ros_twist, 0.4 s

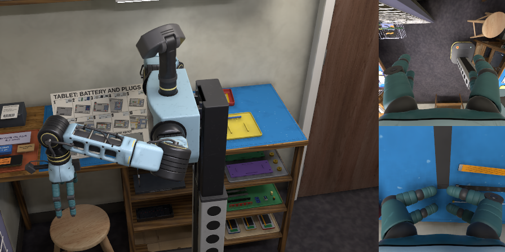R -62 -690 850, 0 -5 -100, 100 9 0, 14, tips 19 -15 109, 19 15 109, -19 15 109, -19 -15 109. L 387 408 1290, 0 0 -100, 0 -100 0, 112, tips 19 66 131, 19 -66 131, -19 -66 131, -19 66 131. Base. Camera 207 1409 2227, -13 -80 -59, -99 16 1

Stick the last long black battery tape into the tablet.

right_twist: {linear: {x: 0.001, y: -0.001, z: -0.008}, angular: {x: 0.00, y: 0.00, z: 0.00}}
right_gripper: {position: 0.014}
right_thumb: {thumb_x: 0.000, thumb_y: 0.000, thumb_z: 0.000}
right_index: {index_x: 0.000, index_y: 0.000, index_z: 0.000}
right_middle: {middle_x: 0.000, middle_y: 0.000, middle_z: 0.000}
right_ring: {ring_x: 0.000, ring_y: 0.000, ring_z: 0.000}
left_twist: {linear: {x: 0.000, y: 0.000, z: 0.000}, angular: {x: 0.00, y: 0.00, z: 0.00}}
left_gripper: {position: 0.112}
left_thumb: {thumb_x: 0.000, thumb_y: 0.000, thumb_z: 0.000}
left_index: {index_x: 0.000, index_y: 0.000, index_z: 0.000}
left_middle: {middle_x: 0.000, middle_y: 0.000, middle_z: 0.000}
left_ring: {ring_x: 0.000, ring_y: 0.000, ring_z: 0.000}
cmd_vel: {linear: {x: 0.000, y: 0.000}, angular: {z: 0.000}}
